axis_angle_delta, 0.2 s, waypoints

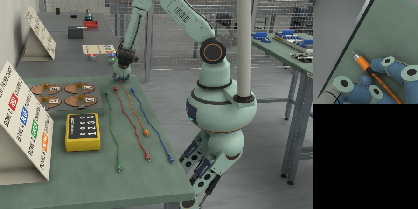R 346 -344 18, 2 -71 -70, 0 70 -71, 25, tips 0 29 102, 15 8 146, -15 8 146. Base. Camera 641 1574 689, -24 -89 -39, -97 24 5

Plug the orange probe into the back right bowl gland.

position: 0.0 0.0 -0.4; gripper: 3.1; thumb: 0.0 -0.1 -0.1; index: 0.2 0.6 0.2; middle: -0.2 0.5 0.1
base: 0.0 0.0 0.0
